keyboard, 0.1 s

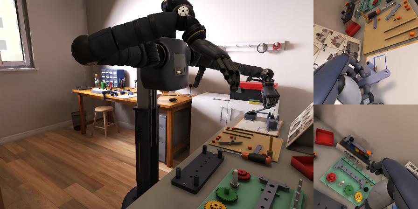R 171 74 574, 0 100 0, 81 0 -59, 96, tips 15 -12 123, 21 106 124, 4 106 125, -13 107 122, -28 104 102. L 638 280 1098, 0 100 -3, 22 3 98, 6, tips 18 -32 106, 18 -61 108, 6 -44 63, -10 -42 56, -22 -42 51. Base. Camera 388, 0 22 97, 100 0 0

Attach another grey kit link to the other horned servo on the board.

L> d11 f1 w26 e5 x6
